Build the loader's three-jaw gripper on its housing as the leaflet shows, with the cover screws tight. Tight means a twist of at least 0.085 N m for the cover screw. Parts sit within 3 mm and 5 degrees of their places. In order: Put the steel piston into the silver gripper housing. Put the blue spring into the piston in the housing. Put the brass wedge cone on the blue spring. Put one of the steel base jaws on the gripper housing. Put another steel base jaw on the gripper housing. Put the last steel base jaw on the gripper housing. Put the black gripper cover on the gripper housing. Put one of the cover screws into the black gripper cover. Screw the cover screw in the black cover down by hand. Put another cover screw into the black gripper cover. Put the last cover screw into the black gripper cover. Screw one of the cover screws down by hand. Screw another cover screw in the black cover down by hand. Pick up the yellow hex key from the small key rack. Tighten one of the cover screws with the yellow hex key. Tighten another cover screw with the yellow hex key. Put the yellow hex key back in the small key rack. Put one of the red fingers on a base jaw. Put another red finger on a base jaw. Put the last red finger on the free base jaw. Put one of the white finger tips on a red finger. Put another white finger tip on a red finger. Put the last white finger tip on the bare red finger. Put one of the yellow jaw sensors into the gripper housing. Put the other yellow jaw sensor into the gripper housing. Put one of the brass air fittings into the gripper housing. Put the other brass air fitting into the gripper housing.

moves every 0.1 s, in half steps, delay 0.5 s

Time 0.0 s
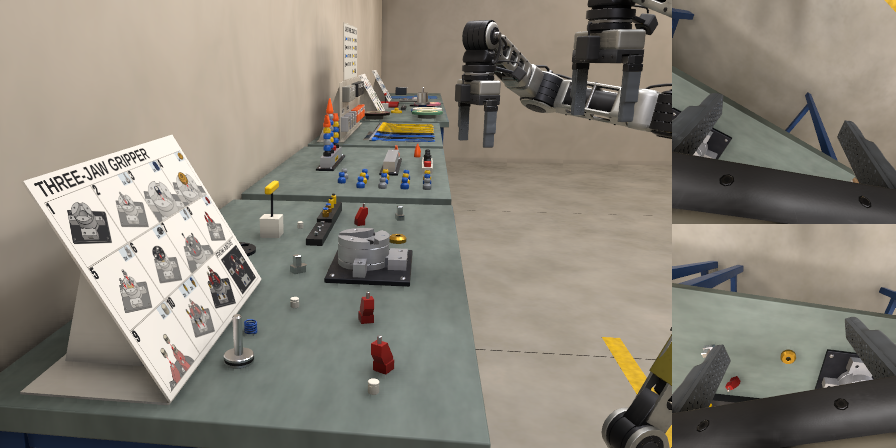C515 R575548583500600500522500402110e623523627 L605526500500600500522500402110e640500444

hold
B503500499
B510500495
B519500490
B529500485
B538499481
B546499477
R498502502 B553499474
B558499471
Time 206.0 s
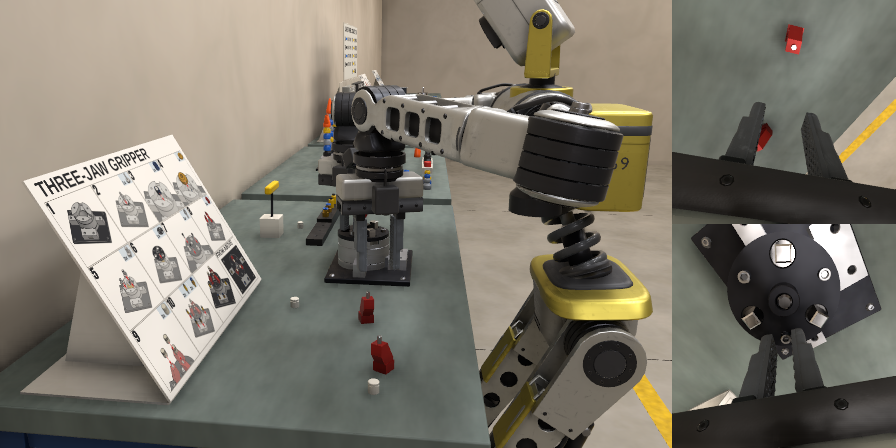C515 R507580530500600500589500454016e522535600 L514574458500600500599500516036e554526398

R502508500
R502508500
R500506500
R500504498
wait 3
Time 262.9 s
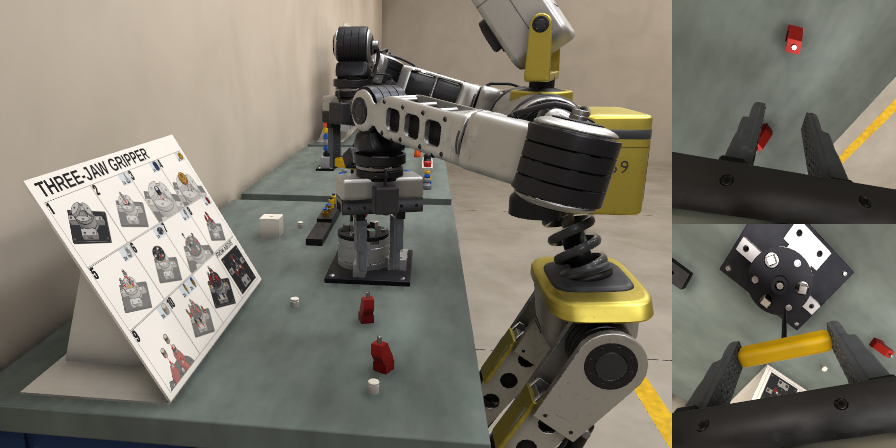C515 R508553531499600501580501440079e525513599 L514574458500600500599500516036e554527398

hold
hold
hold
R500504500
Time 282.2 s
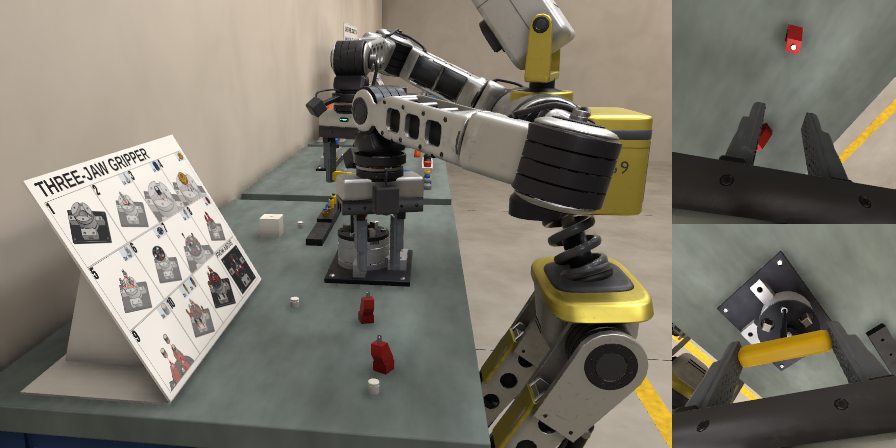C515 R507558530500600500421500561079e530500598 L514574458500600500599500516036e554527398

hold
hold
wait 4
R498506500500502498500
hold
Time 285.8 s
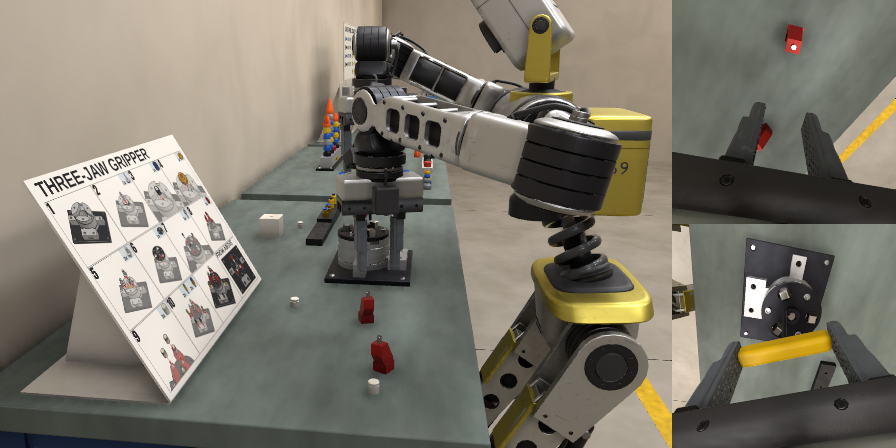C515 R518552534500600500408501460079e530503604 L514574458500600500599500516036e554528398

hold
R500500500
hold
hold
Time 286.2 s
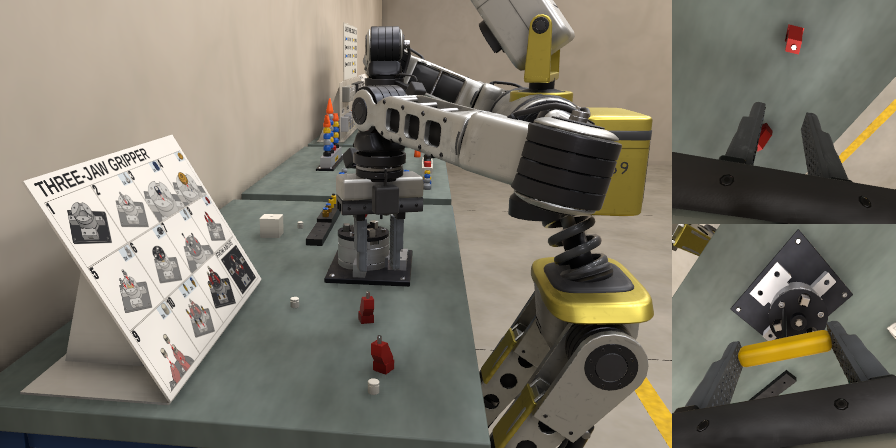C515 R523552535500600501440501420079e529507606 L514574458500600500599500516036e554528398

hold
R500504500
R500506500
R500512500
R500516500502502500500
R500516500
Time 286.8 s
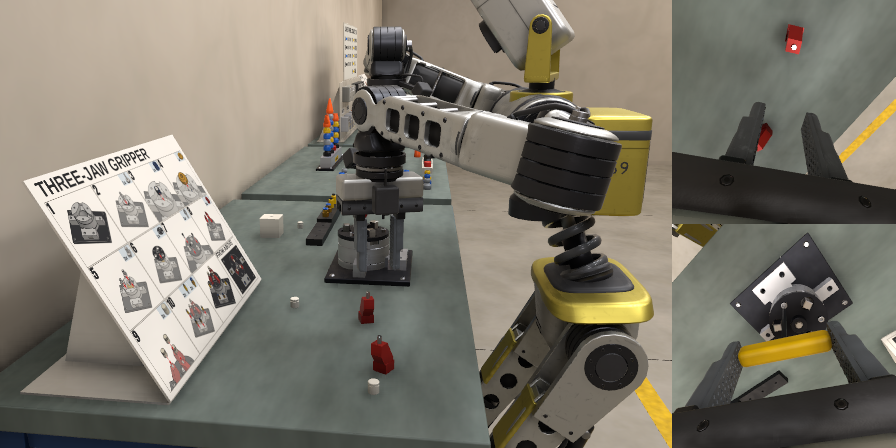C515 R523553535500600500443500418079e529507606 L514574458500600500599500516036e554528398

R500514500
R500512500
R498510502
hold
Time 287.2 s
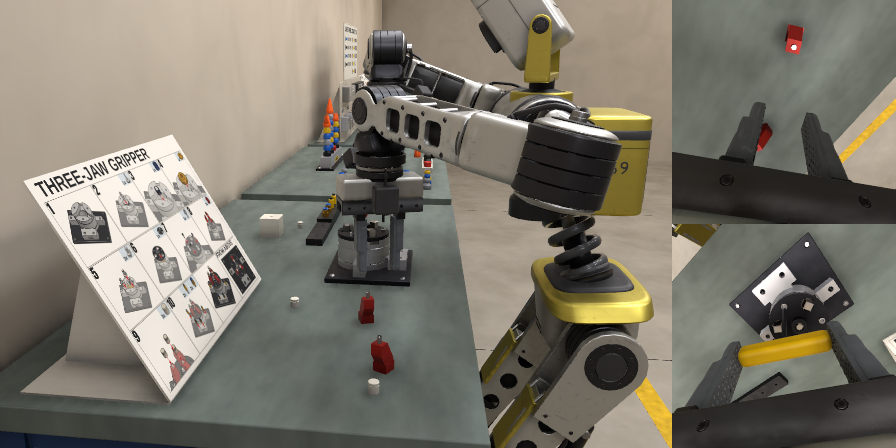C515 R523555535500600501443501418079e529508606 L514574458500600500599500516036e554528398

hold
R500502500
hold
R500504500
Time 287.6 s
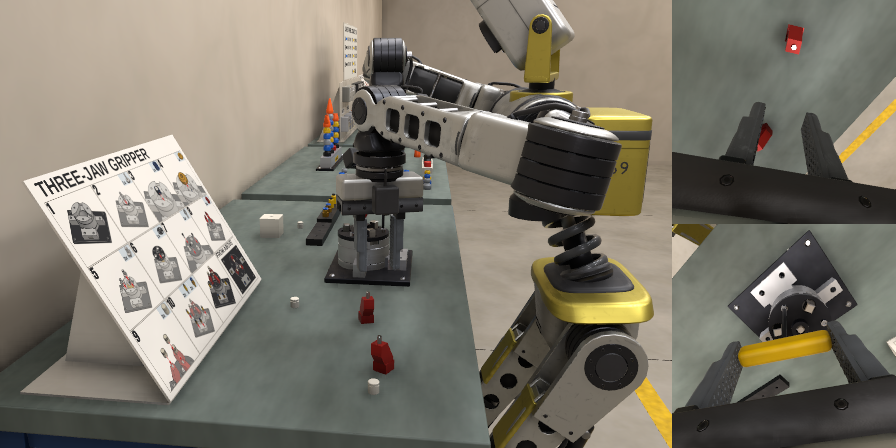C515 R523557535500600501442501418079e529509606 L514574458500600500599500516036e554528398

R498506500
R498506500
R500506500
hold
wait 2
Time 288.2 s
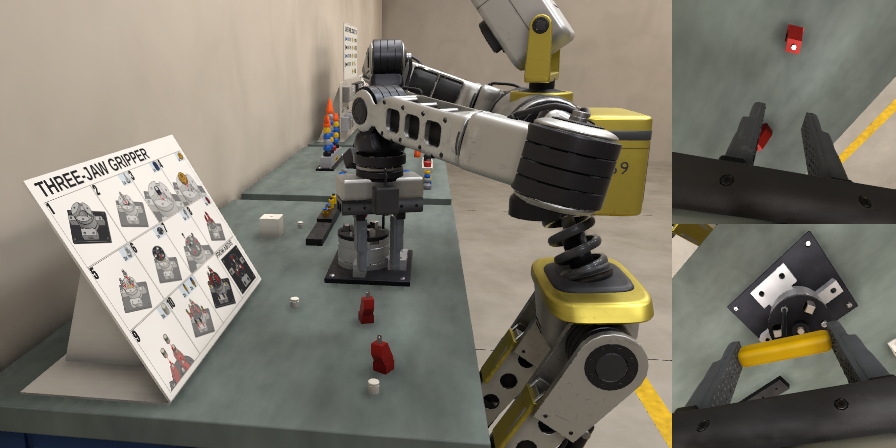C515 R523558535500600501442501418079e528510606 L514574458500600500599500516036e554528398

R498506500500516500500e502492500
R498506500500530500500
R498506500500536500500
R500506502500536500500
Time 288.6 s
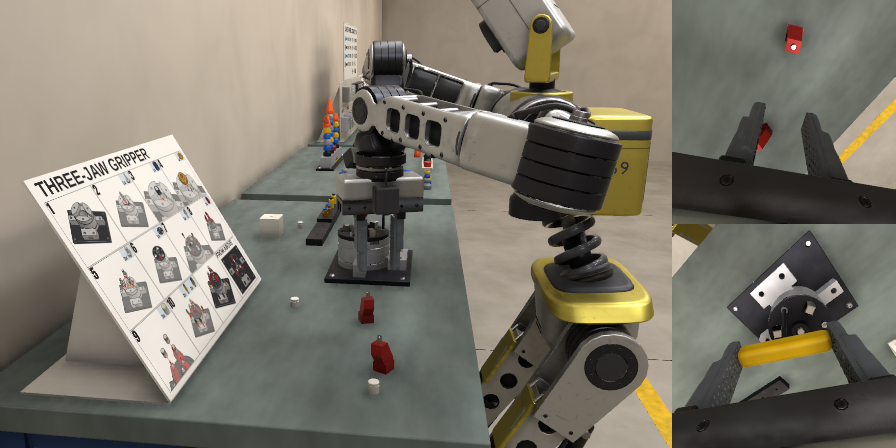C515 R523558535500600501442501418079e528510606 L514574458500600500599500516036e554528398

R500506502500524500500
hold
hold
hold
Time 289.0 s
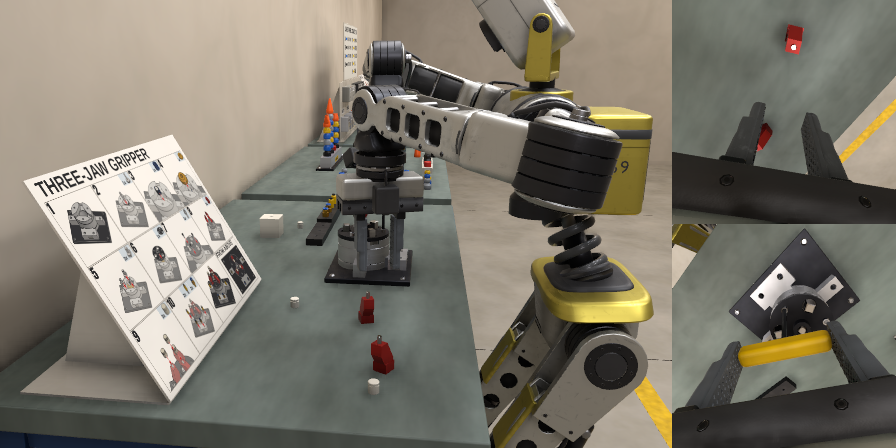C515 R523558535500600501434501425079e529509606 L514574458500600500599500516036e554527398

hold
hold
hold
hold
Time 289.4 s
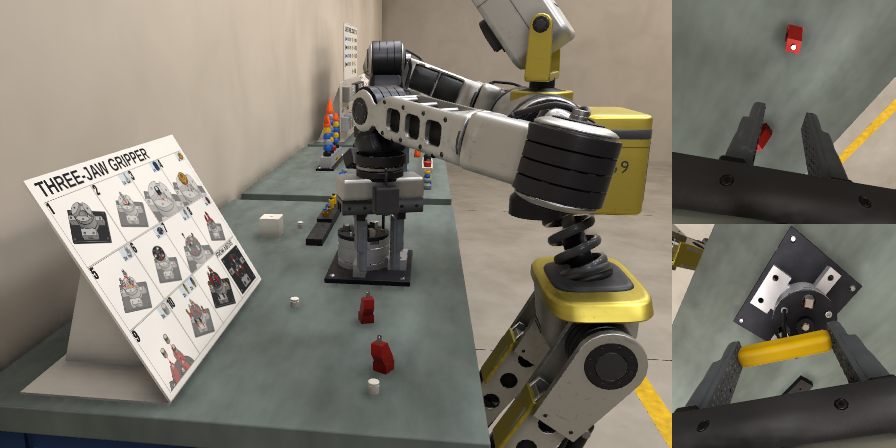C515 R523558535500600501423501436079e529508607 L514574458500600500599500516036e554527398

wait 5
R500504500502496500500
R500502500502490500500
R500502500500490500500
hold
hold
hold
R500484500
R497466504
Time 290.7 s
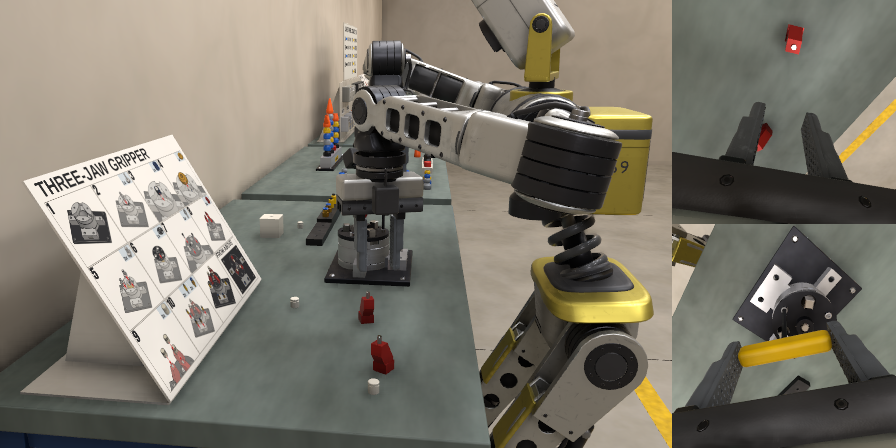C515 R523558535500600501426501433079e529508606 L514574458500600500599500516036e554527398

R484458519502494500500
R464464536500488500500
R449480551500484500500
R441496560500480500500
R441504561500480500500
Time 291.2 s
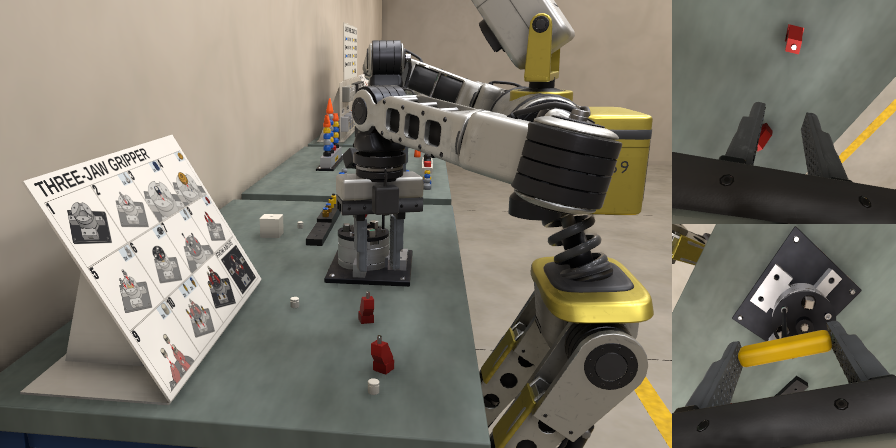C515 R523556535500600501427501432079e529507607 L514574458500600500599500516036e554527398

R441506561500480500500e514516533
R440506563502480502500
R442506564502478502500
R440504563500478500500
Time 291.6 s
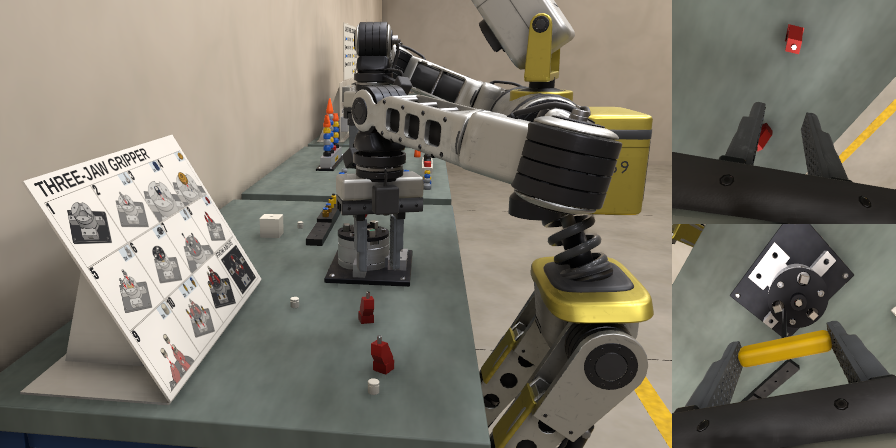C515 R516550542500600501432501427079e531507611 L514574458500600500599500516036e554527398

R440504563500480500500
R441510561502480500500
R443516560502480502500
R441516561500480502500
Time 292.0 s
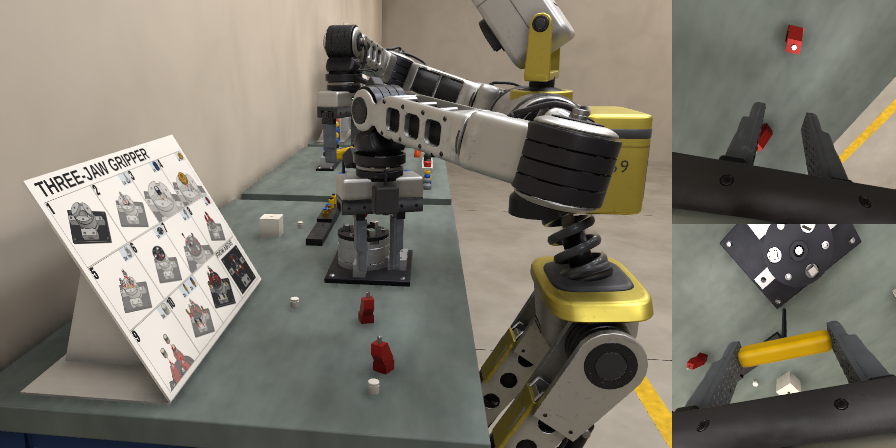C515 R501551558500600501446501416079e535513620 L514574458500600500599500516036e554527398

R438514563500480500500
R438514563500480500500
R441516560502480500500
R443518560502480502500
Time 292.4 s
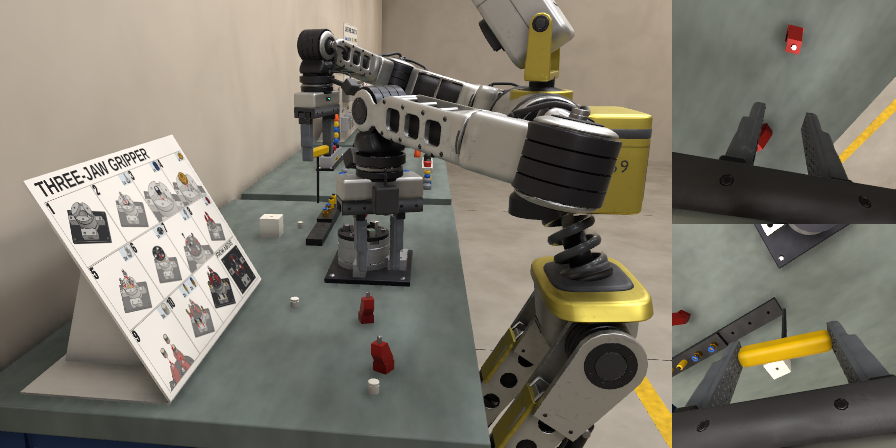C515 R488553571500600501460501408079e536516622 L514574458500600500599500516036e554527398

R446520554500480502500
R460526539
R477528522
R491518506
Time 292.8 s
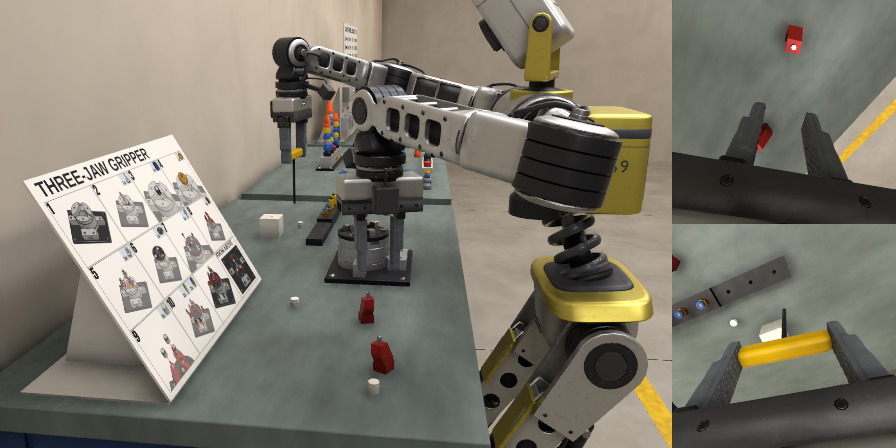C515 R475556585500600501474501404079e534519621 L514574458500600500599500516036e554527398

R498506502
hold
hold
R500502498
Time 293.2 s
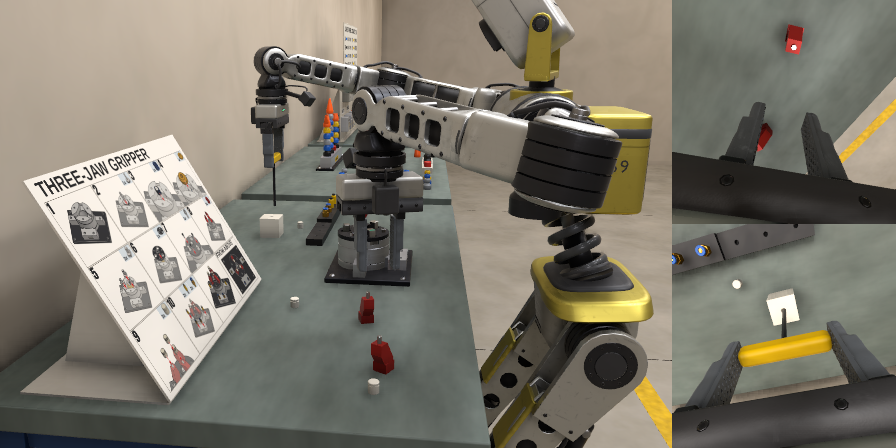C515 R465562595500600500484500401079e532521619 L514574458500600500599500516036e554527398

R500506498500498500500
R498510498
R498510498
R500508498
R500506498
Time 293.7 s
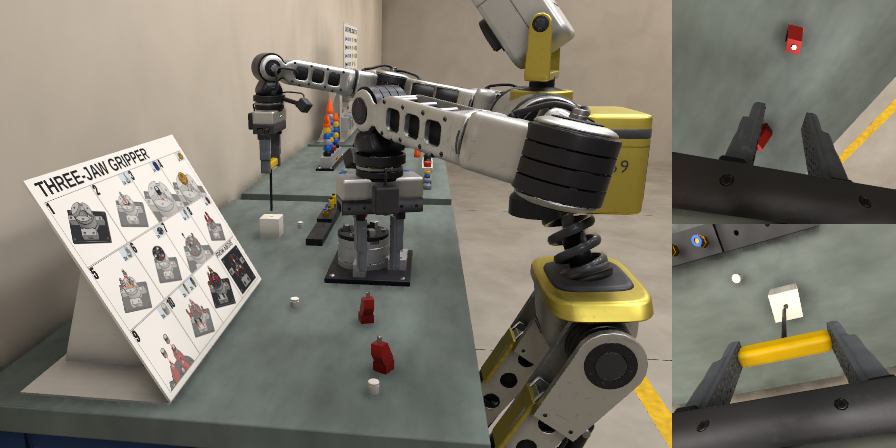C515 R465563596499600501484501401079e532521619 L514574458500600500599500516036e554527398

hold
hold
hold
R500502500
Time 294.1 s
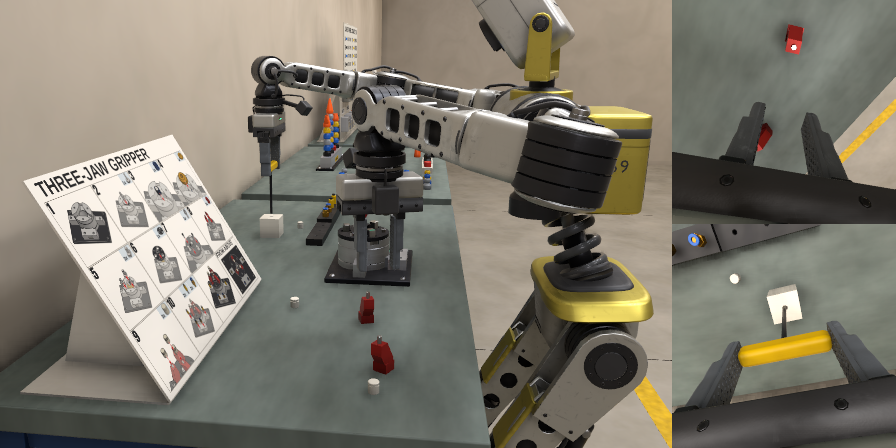C515 R464565595500600501485501401079e532522619 L514574458500600500599500516036e554527398

R500504500
R500508500
R500508500
R500506500
R500504502
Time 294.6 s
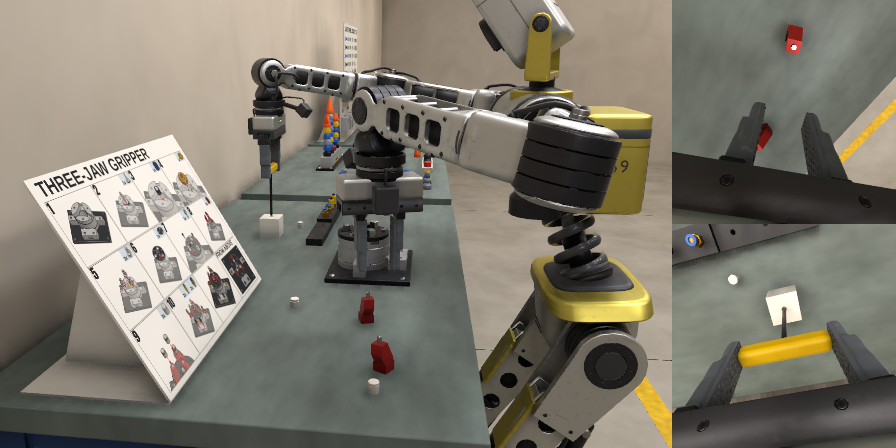C515 R464566595499600501485501401079e532523619 L514574458500600500599500516036e554527398

hold
hold
hold
R500504498
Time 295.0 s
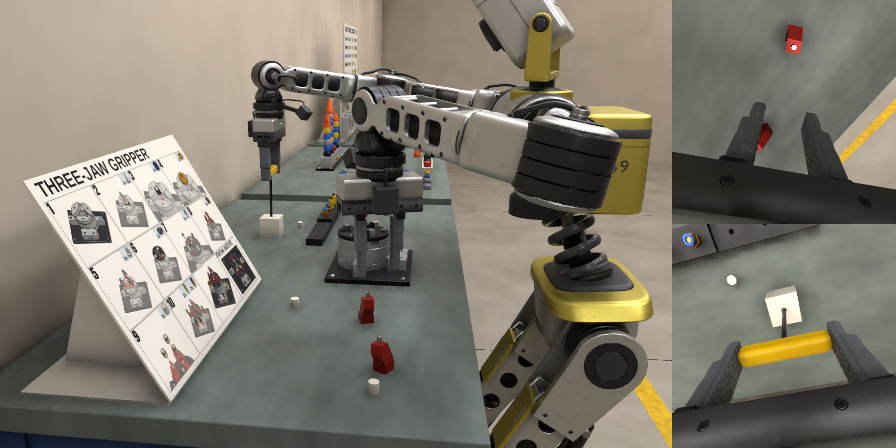C515 R464567595499600501485501401079e532523619 L514574458500600500599500516036e554527398

R500508498
R500514500
R500516502
R500518502
R500518500
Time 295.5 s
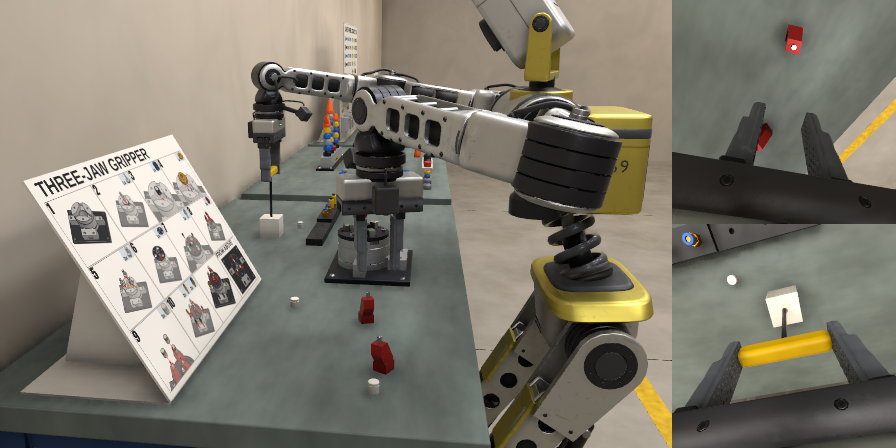C515 R464568595499600501485501401079e532524619 L514574458500600500599500516036e554527398

R500520500
R500520500
R500516500
R502510500
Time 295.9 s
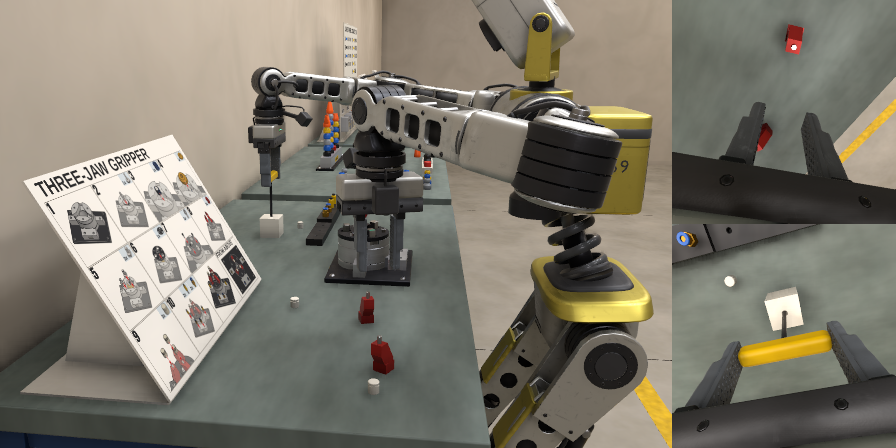C515 R464571595499600501485501401079e532525620 L514574458500600500599500516036e554527398

hold
R500502500
hold
hold
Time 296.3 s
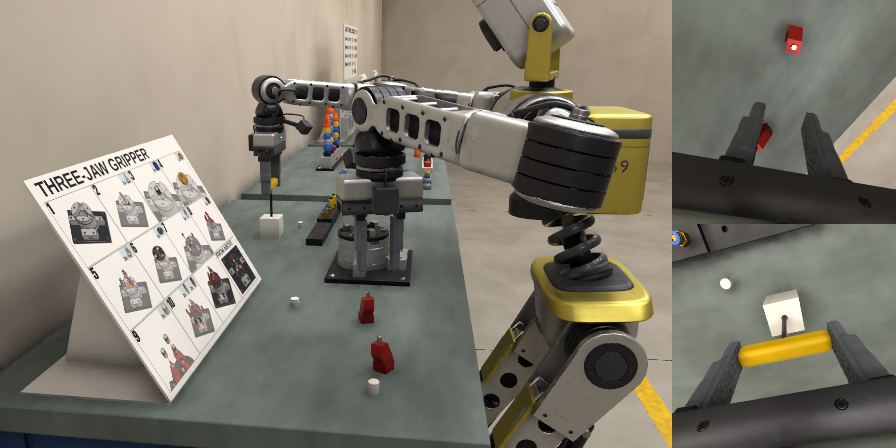C515 R464575595499600501485501401079e532527620 L514574458500600500599500516036e554527398

R500500500500500500521
hold
hold
hold
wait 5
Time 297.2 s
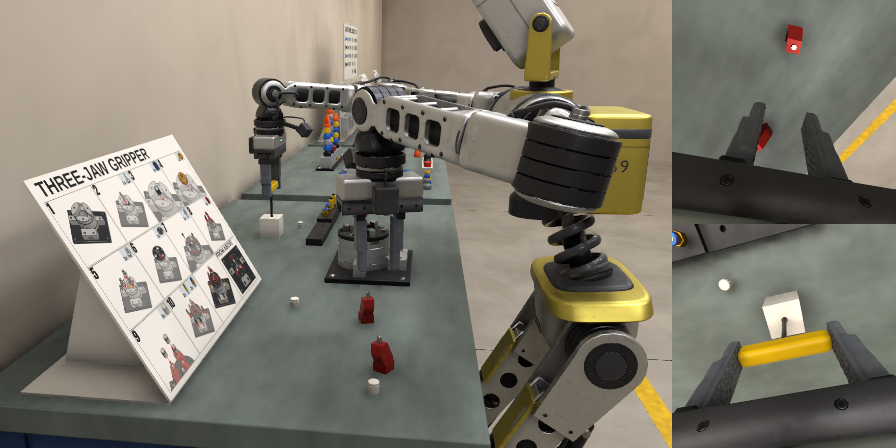C515 R464576595499600501485501401079e532528620 L514574458500600500599500516036e554527398

hold
hold
R500482500
R500466502500504500496
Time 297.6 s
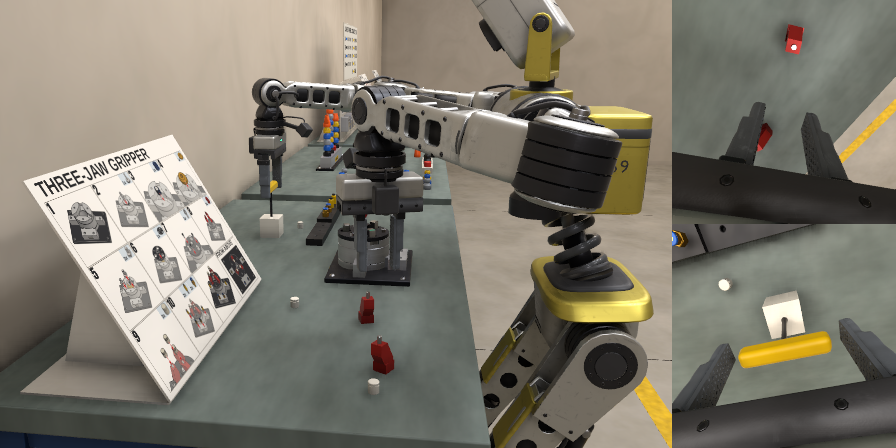C515 R465576595499600501485501401100e532528620 L514574458500600500599500516036e554527398

R509458504500518500500
R523464509500534500489
R539480518500558500500
R553498523500578500490e540494547
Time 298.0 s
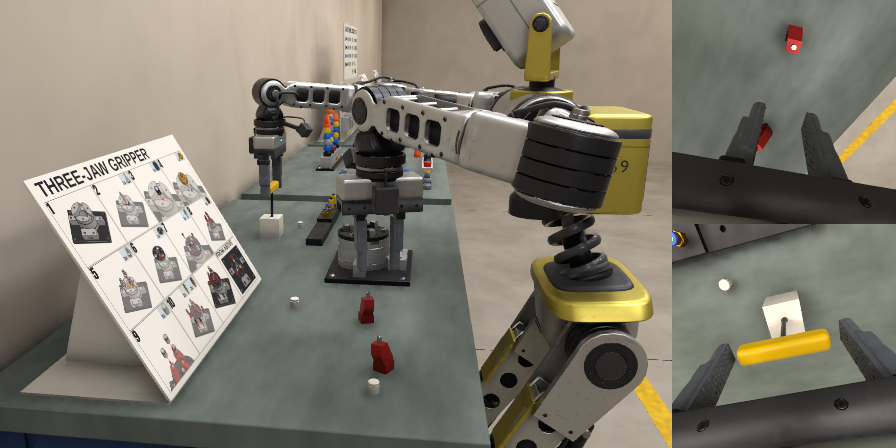C515 R465576595500600501485501401100e532528620 L514574458500600500599500516036e554527398

R560506524498586500500
R560506524498588500490
R560506526498588500500
R560508526498588500492
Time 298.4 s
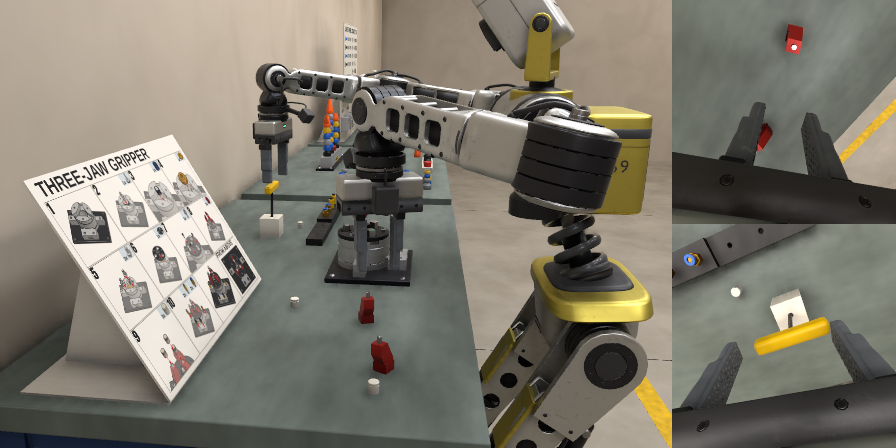C515 R469568597499600501460501408085e535524624 L514574458500600500599500516036e554527398

R558512528498588500500
R558518528498586498495
R560526526500586498500
R560532524500588498494e557508532
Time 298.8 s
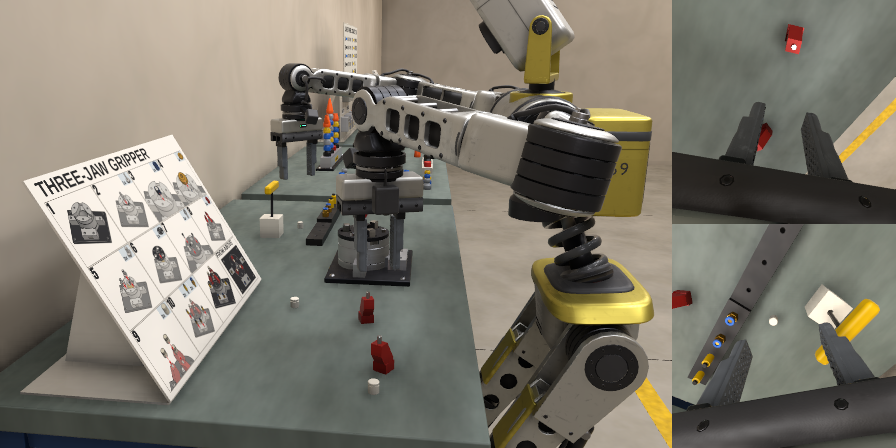C515 R482569603499600500413500451065e546524635 L514574458500600500599500516036e554528398

R559534522500588500500
R557536522500588500495
R558536524500588500500
R556534524498584500497
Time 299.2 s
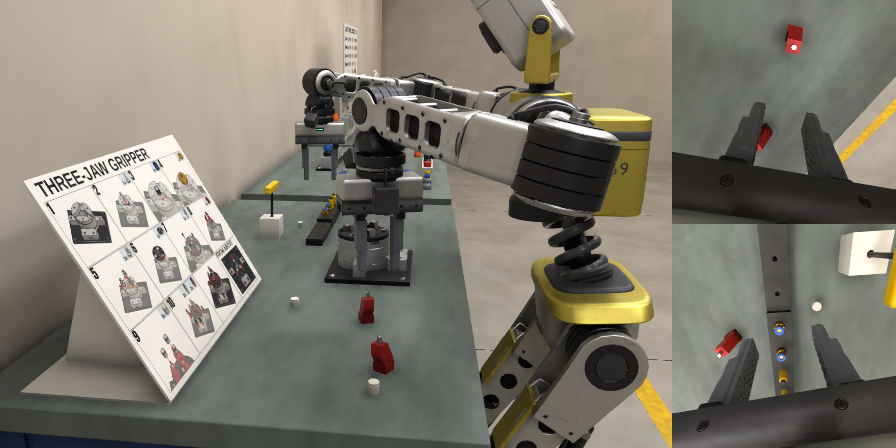C515 R493572608500600500400500506052e555526642 L514574458500600500599500516036e554528398

R545528519498568500500
R532520515500550500500
R517510507500528498500
hold
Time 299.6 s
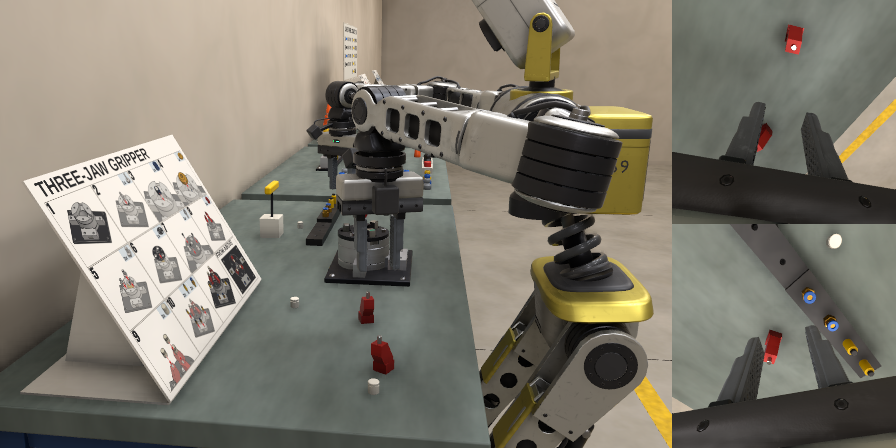C515 R506580613500600500425500566041e567529648 L514574458500600500599500516036e554527398

hold
hold
R502508500500500500497
R502516500500500500492
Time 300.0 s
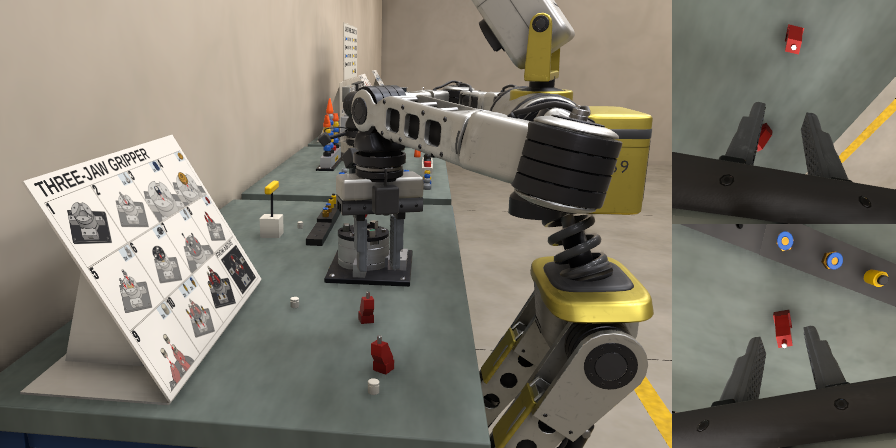C515 R515585617500600500463500593038e579531652 L514574458500600500599500516036e554527398

R504526501
R506534501502502500497
R506538501
R502536500
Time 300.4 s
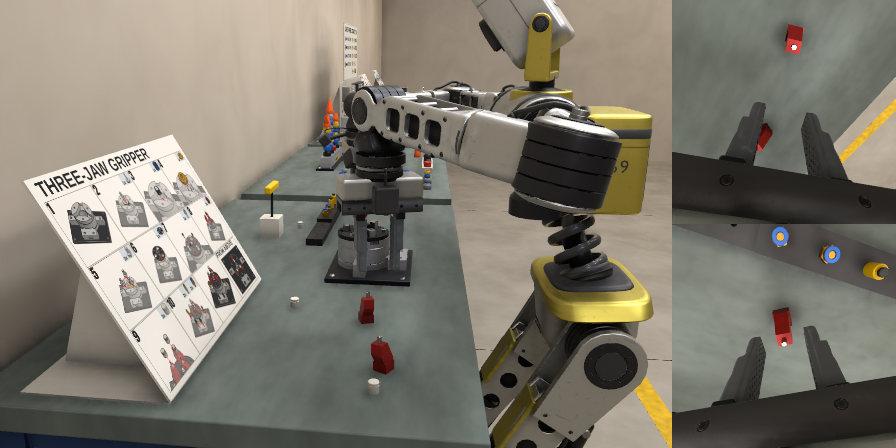C515 R515586617500600500464500593036e579531651 L514574458500600500599500516036e554527398

R500528500
R500520500
R500510500
hold
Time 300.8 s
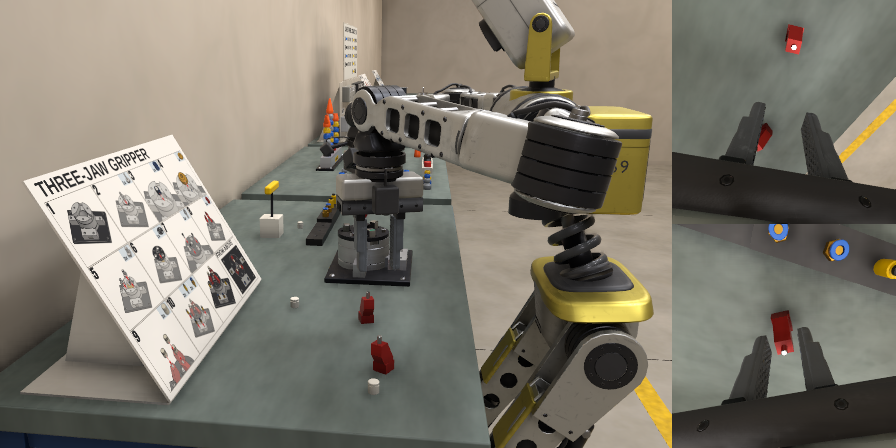C515 R516593617500600501465499594027e579533652 L514574458500600500599500516036e554527398

hold
R500500500500500500473
hold
hold
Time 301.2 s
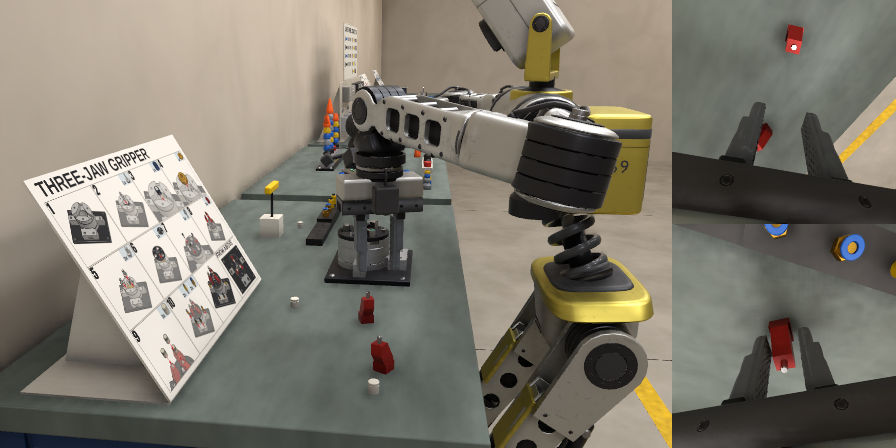C515 R516597617500600501465499594027e579534652 L514574458500600500599500516036e554527398

hold
hold
hold
R500482498
R499462494500498500500
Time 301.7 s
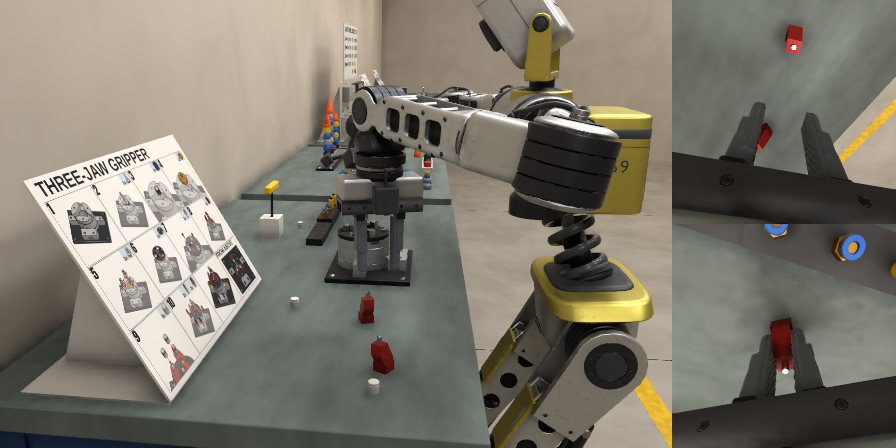C515 R516597617500600501465499594015e579534652 L514574458500600500599500516036e554527398

R500444478500488500500
R500436457500478500500e483480494
R499438445500472500500e469476492
R500444441498468500500
R500446437498468498500
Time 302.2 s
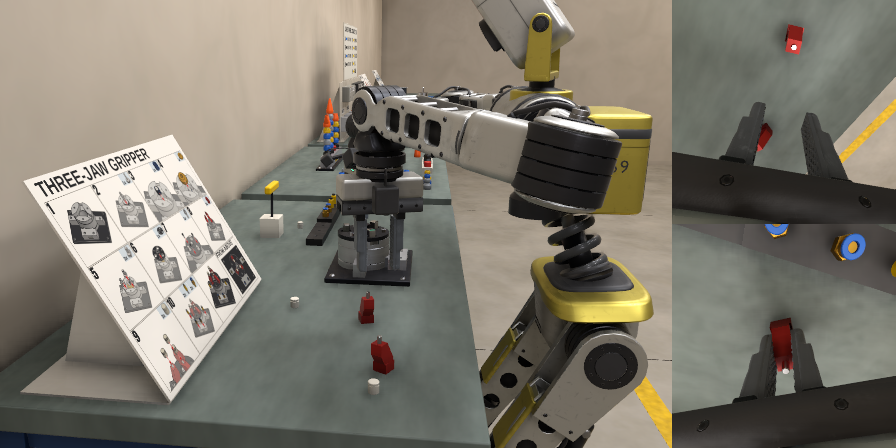C515 R516596617500600501465499594015e579534652 L514574458500600500599500516036e554527398

R499446434500468500500
R498454430500464500500
R499466426498458500500
R499478422498454500500
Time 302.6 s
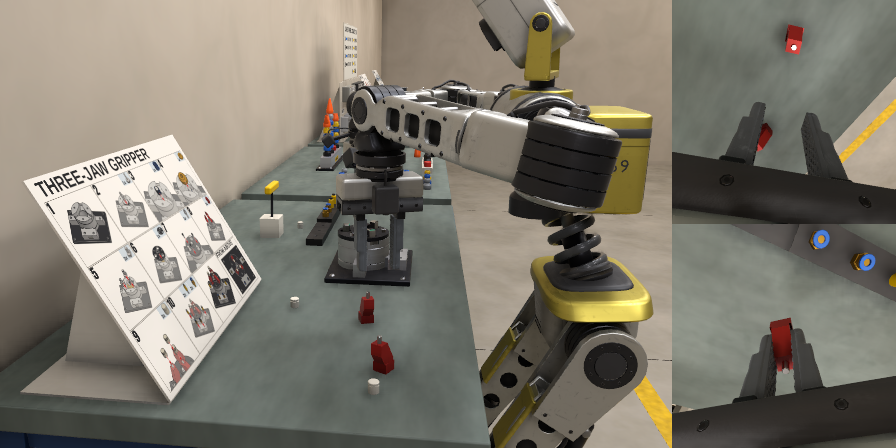C515 R516582608499600500449499586015e574529650 L514574458500600500599500516036e554528398

R500484418500452500500
R499488414500452500500e435480458
R497490414500452500500e436478452
R499490416500452500500
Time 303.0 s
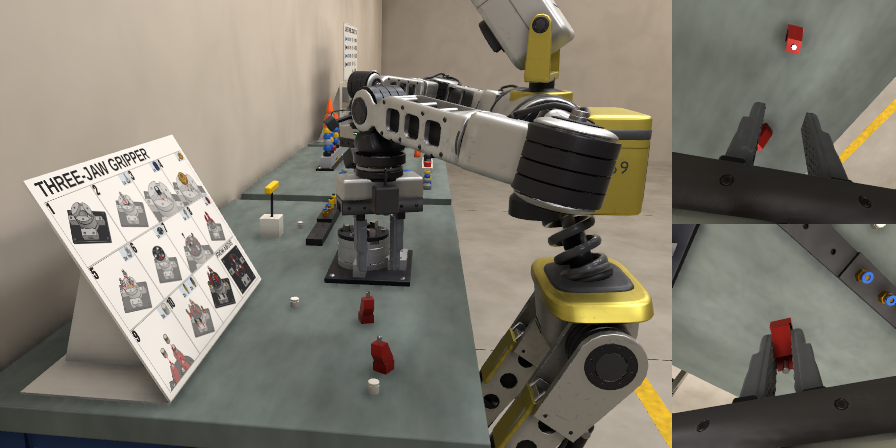C515 R516571593500600500428500570015e562525646 L514574458500600500599500516036e554527398

R498490418498452500500
R498490418498450500500
R498494418500450500500
R498498418500456500500
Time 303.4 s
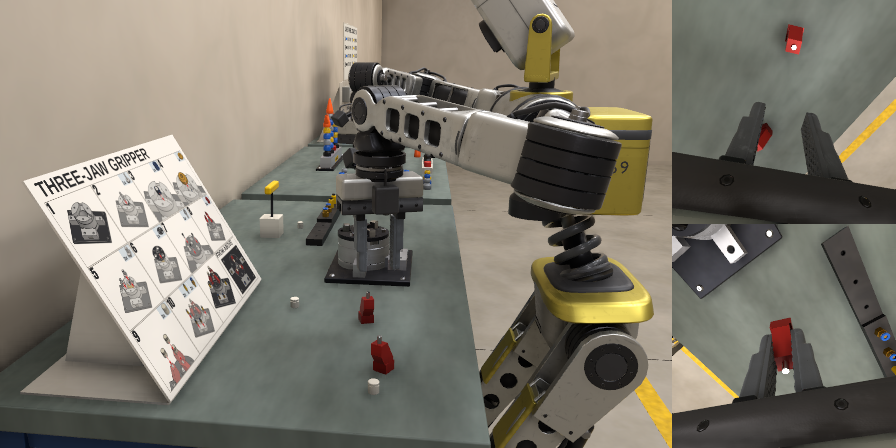C515 R516568578500600500410500544015e552522639 L514574458500600500599500516036e554527398

R498502418498464500500
R499508416498468500500
R498512418500468500500
R499510434500472500500
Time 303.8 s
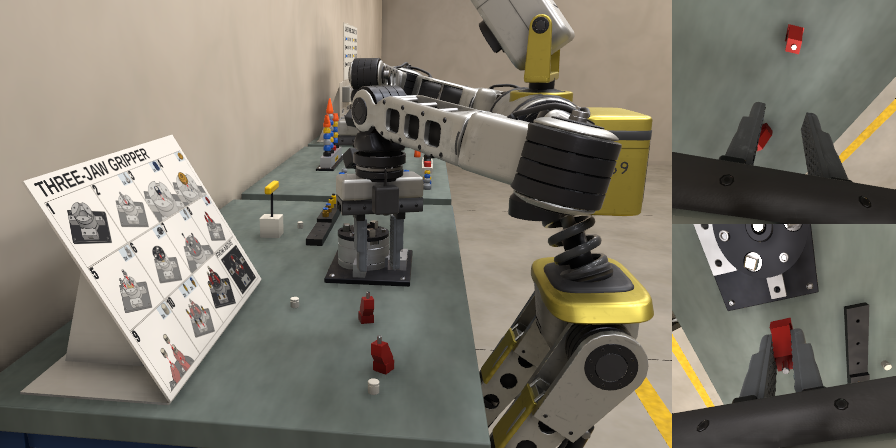C515 R516566559500600500400500508015e539520627 L514574458500600500599500516036e554528398

R499508453500480502500
R501504476
R499502494500498500500
hold
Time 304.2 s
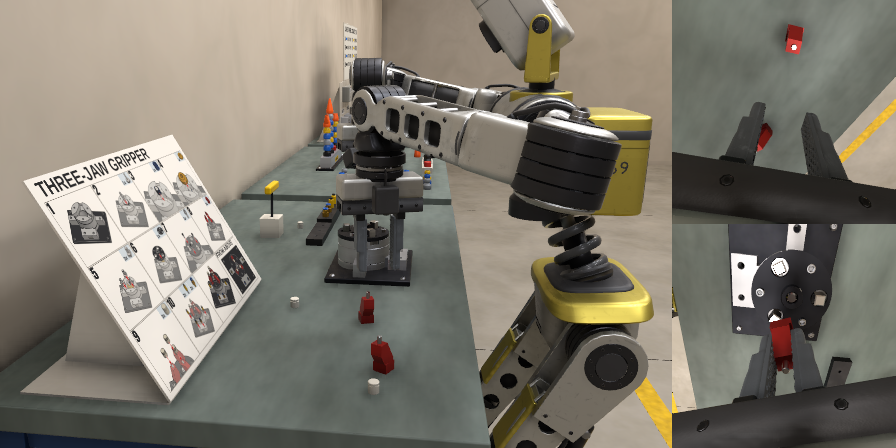C515 R516566539501600500403501476015e526519608 L514574458500600500599500516036e554528398

hold
R502502500
R502508500
R502514500498498500500
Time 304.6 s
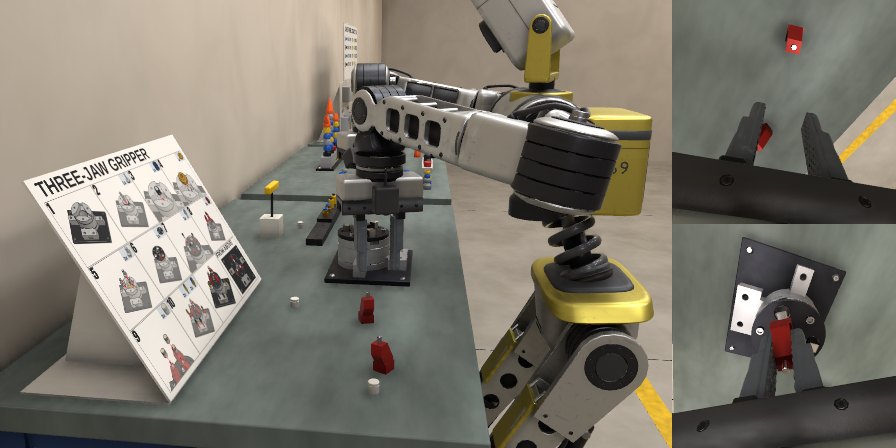C515 R516568530500600501407500464015e524520602 L514574458500600500599500516036e554528398

R502518500
R502520500
R502520500e500502502
R502516500
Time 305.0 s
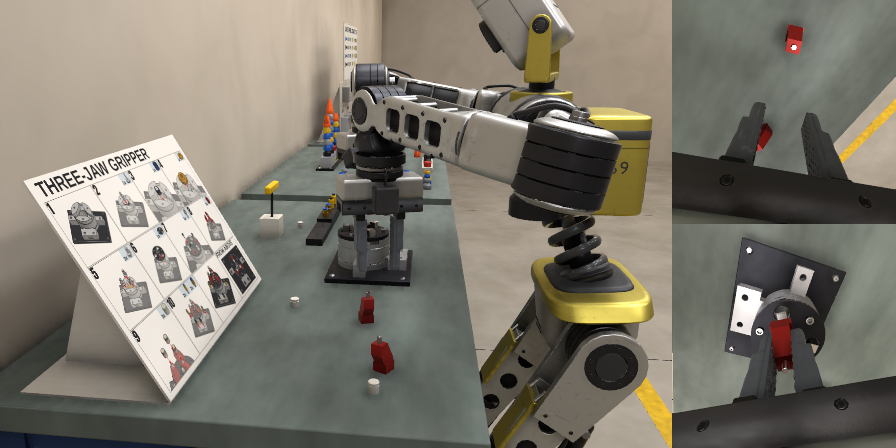C515 R515568531500600501407500464015e524520602 L514574458500600500599500516036e554528398

R502512500
hold
R500502500
hold
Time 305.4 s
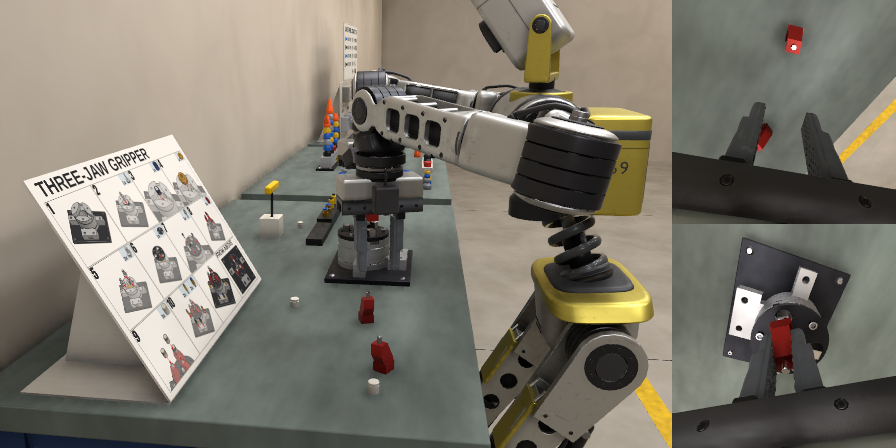C515 R516572531501600500407500463015e524522602 L514574458500600500599500516036e554527398

hold
hold
R498500500
R498502500
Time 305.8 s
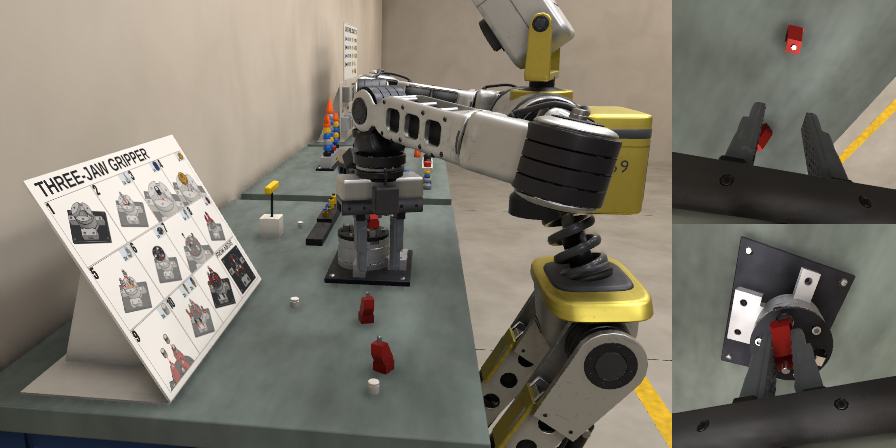C515 R516575531500600500407500463015e524522603 L514574458500600500599500516036e554527398

R498504500
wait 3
R500502500
R500504500
R500506500
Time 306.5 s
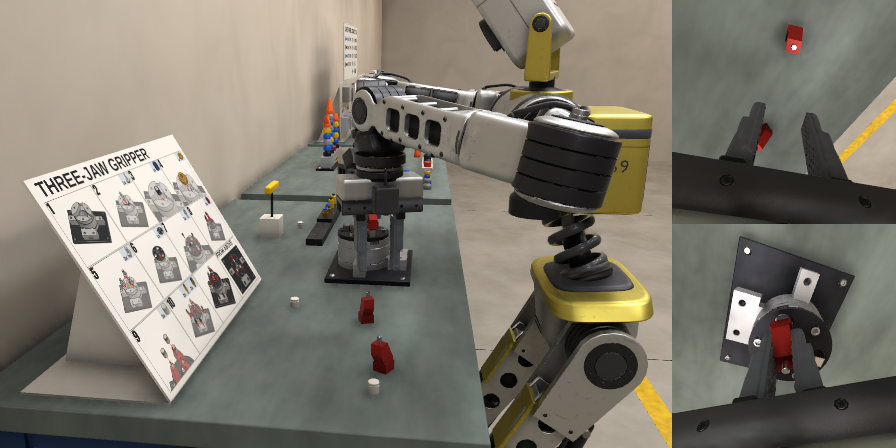C515 R516575531500600500407500463015e524523603 L514574458500600500599500516036e554527398

R500506500
R498504500
R498502500
hold
hold
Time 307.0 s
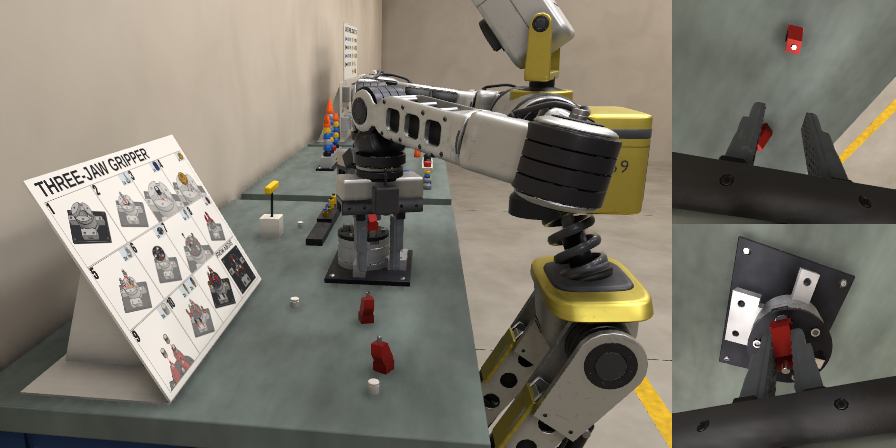C515 R516576531500600500407500463015e524523602 L514574458500600500599500516036e554527398

R500502500
R502504500
R502506500
R500506500
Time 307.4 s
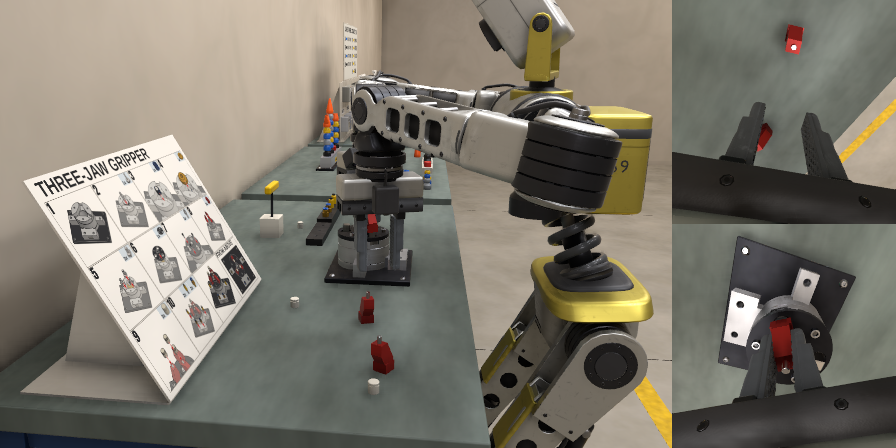C515 R516577531501600500407500463015e523524602 L514574458500600500599500516036e554527398

R500506500
R500506500
hold
R500502500
hold
